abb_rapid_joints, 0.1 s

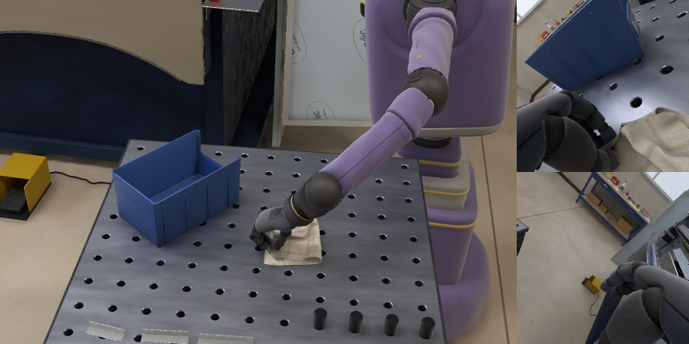R joints 115 4 -67 107 74 -115 95, 412 37 1144, 0 0 -100, 100 0 0, 83, tips 17 -11 104, 26 92 107, 7 92 107. L joints 97 92 -121 53 152 -45 -72, 363 746 817, 1 -2 -100, -100 6 -1, 7, tips 17 -28 106, 26 -51 106, 7 -51 106. Torso joints 276. Camera 217 1809 1815, 13 -79 -60, -98 -18 2
T_ROB_R: MoveAbsJ [115.3,3.6,-67.2,106.5,74.2,-115.3,95.1], vmax, fine, tool0;
T_ROB_R: g_MoveTo 82.6;
T_ROB_R: Set_thumb [16.7,-10.8,104.2];
T_ROB_R: Set_index [26.3,91.8,106.6];
T_ROB_R: Set_middle [7.2,91.8,106.6];
T_ROB_L: MoveAbsJ [97.1,92.5,-121.3,53.5,152.2,-44.8,-72.1], vmax, fine, tool0;
T_ROB_L: g_MoveTo 7.2;
T_ROB_L: Set_thumb [17.1,-27.7,105.6];
T_ROB_L: Set_index [26.3,-50.5,106.4];
T_ROB_L: Set_middle [7.2,-50.5,106.4];
Set_torso [275.7];

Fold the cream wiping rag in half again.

T_ROB_L: g_MoveTo 0.0;
T_ROB_L: Set_thumb [17.1,-32.7,105.6];
T_ROB_L: Set_index [26.3,-45.5,106.4];
T_ROB_L: Set_middle [7.2,-45.5,106.4];
